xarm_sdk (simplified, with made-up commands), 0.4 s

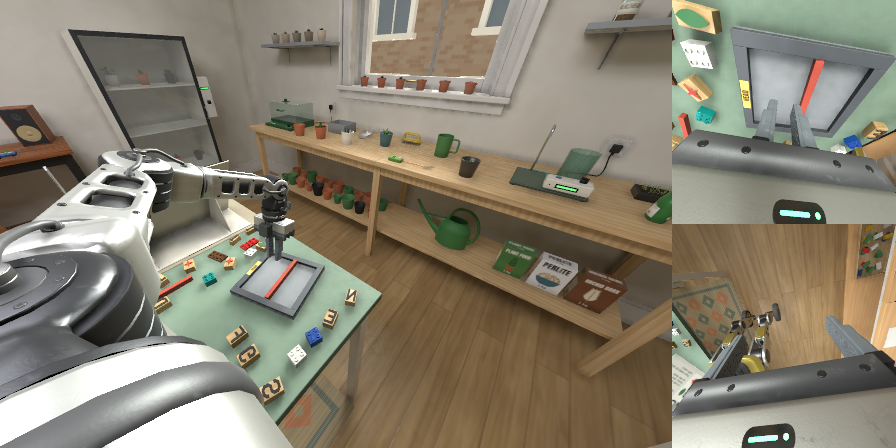R 312 -346 1241, 0 0 -100, 0 -100 0, 110. L 366 519 899, -24 -6 -97, 21 -98 0, 20. Base. Head 40 36. Camera 107 56 1374, 62 52 -59, 64 -77 0
right.set_servo_cartesian([312.2, -345.5, 1240.6, 180.0, 0.0, -0.1])
right.set_gripper_position(850)
left.set_servo_cartesian([366.5, 518.6, 899.1, 179.8, 14.0, 12.3])
left.set_gripper_position(155)
base.move(0.0, 0.0, 0.0)
head.move(40.0, 36.0)

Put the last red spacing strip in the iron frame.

right.set_servo_cartesian([311.9, -345.3, 1240.8, 180.0, 0.0, -0.1])
left.set_servo_cartesian([319.9, 585.4, 900.7, 180.2, 1.6, 2.2])
left.set_gripper_position(178)
base.move(-0.1, 0.0, 0.0)
